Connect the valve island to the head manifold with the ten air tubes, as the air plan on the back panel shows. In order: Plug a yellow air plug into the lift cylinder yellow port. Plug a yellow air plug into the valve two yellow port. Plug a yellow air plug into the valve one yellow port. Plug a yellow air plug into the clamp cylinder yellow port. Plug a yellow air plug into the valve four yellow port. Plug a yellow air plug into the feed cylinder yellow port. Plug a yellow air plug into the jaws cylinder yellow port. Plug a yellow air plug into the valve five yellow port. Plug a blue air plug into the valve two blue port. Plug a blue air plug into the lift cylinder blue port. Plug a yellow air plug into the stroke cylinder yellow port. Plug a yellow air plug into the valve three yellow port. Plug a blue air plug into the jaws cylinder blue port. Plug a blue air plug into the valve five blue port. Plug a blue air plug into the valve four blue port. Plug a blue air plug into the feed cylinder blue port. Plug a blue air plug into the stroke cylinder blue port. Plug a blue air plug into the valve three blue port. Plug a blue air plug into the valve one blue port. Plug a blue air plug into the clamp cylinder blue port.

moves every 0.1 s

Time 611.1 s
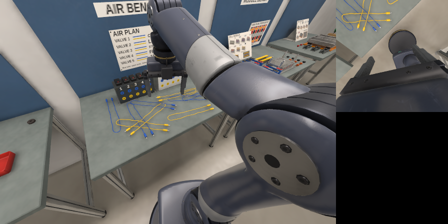C547 R501572340500600501599499511110e536527265

R501500500
B503498504
B510491514
B521483527
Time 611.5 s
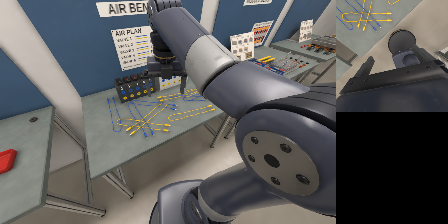C547 R501572340501600501599499511110e536527265

B531475540
B539470550
B545465558
B549463563
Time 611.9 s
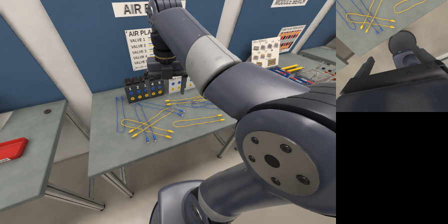C547 R501572340501600501599499511110e534527263

B550462565
B548464561
B543468555
B536472547
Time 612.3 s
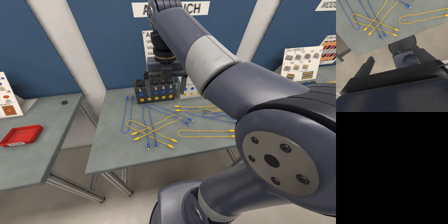C547 R501572340500600500599499511110e534527263

B528478537
B517486523
R499499498 B507494510
hold
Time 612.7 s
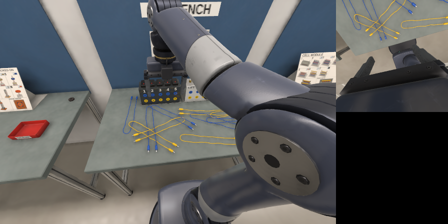C547 R501572340500600500599499511110e536527265

hold
hold
hold
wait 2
R503506504501498500460
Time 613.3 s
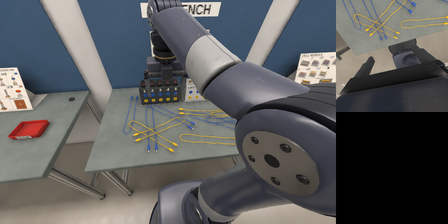C547 R501572340501600501599499511110e536527265

R505514511502496500460
R509526520503492501460
R513537529505487502460
R516545535507482502460
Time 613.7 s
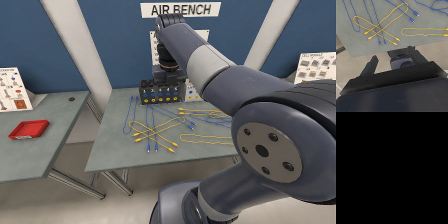C547 R503581346499600504598500521087e535528268

R517547537509478503460
R517550539510475505460
R517549538510473506462
R518550539510472506500
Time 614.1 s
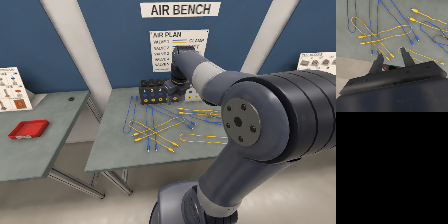C547 R511605364488598515582501557046e534528276

R517548537510473507500
R517548537509472509500
R517548537507473509500
R517548538506474509500
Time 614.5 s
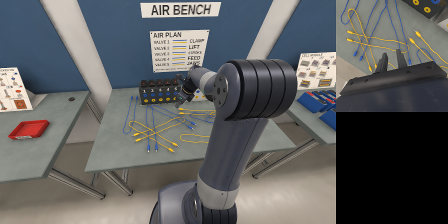C547 R518625380470594518553501585026e536533295

R516548537506476509500
R515544533505480508500
R513539529503483507500
R510531524502488505500
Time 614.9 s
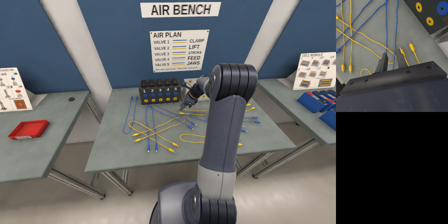C547 R524645395454588510523501597026e543547319

R508524518501492503500
R506516512501495502500
R504510507501497501500
R502506503
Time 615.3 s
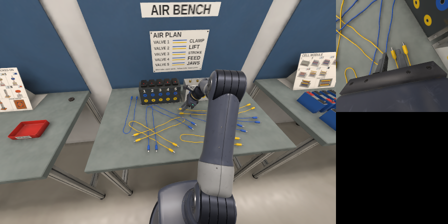C547 R526653401450587507514500599026e546555328

R501502502
hold
hold
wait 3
R500499498
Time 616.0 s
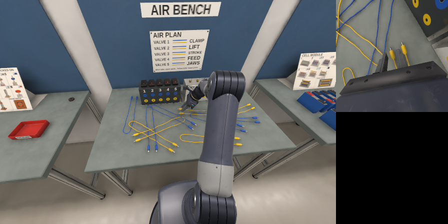C547 R527653402451587507514500599026e546556329

hold
hold
hold
R500505497500499500500
R499512496500498499500
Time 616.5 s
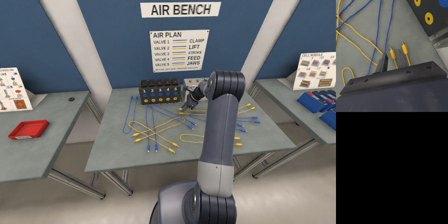C547 R527655401451587506513500599026e546556329

R499517496500498498500
R500518497500498498500
R500516498
R500511499
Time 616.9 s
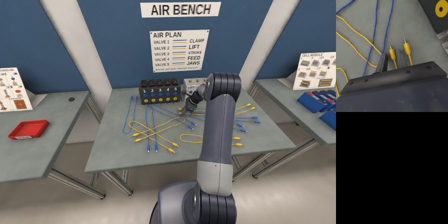C547 R526662400452588505511500599026e546559332

R500505499
R500502499
hold
R501500499500500500474
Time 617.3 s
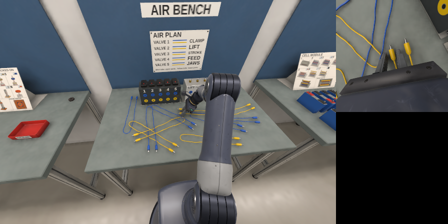C547 R526664400452588505511500599026e546560332

hold
hold
hold
hold
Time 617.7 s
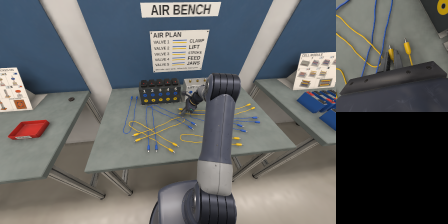C547 R526664400452588505511500599013e546560332

hold
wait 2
R500493499
R501485500500503500500
R505476503500513500500
